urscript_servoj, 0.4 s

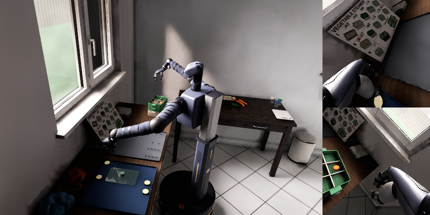R joints 89 32 -56 42 89 -84 -44, 706 -285 290, 0 0 -100, 61 79 0, 14, tips 15 32 125, 21 61 125, 4 61 126, -12 62 122, -28 63 109. L joints 72 117 -100 97 127 -34 -50, 301 619 86, 1 -1 -100, -99 12 -1, 18, tips 15 -24 124, 15 -71 126, 6 -44 74, -10 -40 66, -22 -39 60. Torso joints 679. Base. Camera -829 1375 1119, 59 -67 -45, -73 -68 5
servoj([1.5456, 0.5529, -0.9713, 0.7344, 1.5603, -1.4686, -0.7599]) # right
rq_move(219) # right
set_thumb([0.015, 0.032, 0.125]) # right
set_index([0.021, 0.061, 0.125]) # right
set_middle([0.004, 0.061, 0.126]) # right
set_ring([-0.012, 0.062, 0.122]) # right
set_little([-0.028, 0.063, 0.109]) # right
servoj([1.2587, 2.0353, -1.7388, 1.7003, 2.2087, -0.5885, -0.8643]) # left
rq_move(206) # left
set_thumb([0.015, -0.024, 0.124]) # left
set_index([0.015, -0.071, 0.126]) # left
set_middle([0.006, -0.044, 0.074]) # left
set_ring([-0.010, -0.040, 0.066]) # left
set_little([-0.022, -0.039, 0.060]) # left
set_torso([0.679])
set_base([0.000, 0.000, 0.0000])

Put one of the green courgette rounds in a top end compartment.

servoj([1.5453, 0.5529, -0.9712, 0.7329, 1.5604, -1.4684, -0.7615]) # right
rq_move(220) # right
set_thumb([0.015, 0.033, 0.124]) # right
set_ring([-0.012, 0.061, 0.122]) # right
servoj([1.3948, 2.0034, -1.8759, 1.4680, 2.3392, -0.6931, -1.0881]) # left
set_ring([-0.010, -0.040, 0.065]) # left
set_little([-0.021, -0.039, 0.060]) # left
set_base([0.000, 0.000, 0.0004])
